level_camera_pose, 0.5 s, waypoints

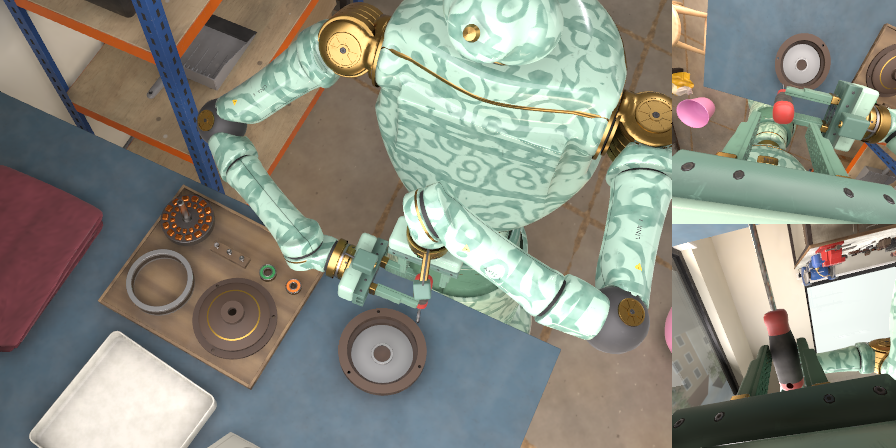R 86 1313 512, 92 7 -40, 40 0 92, 32. L 96 1230 511, 0 100 0, -92 0 40, 56. Base. Camera 1545, -3 90 44, 100 4 0
R522828378592507460540500592032 L524808378500600500408500540056 B500500500

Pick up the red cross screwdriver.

R522828378592507460540500592000 L524820377500600500408500540056
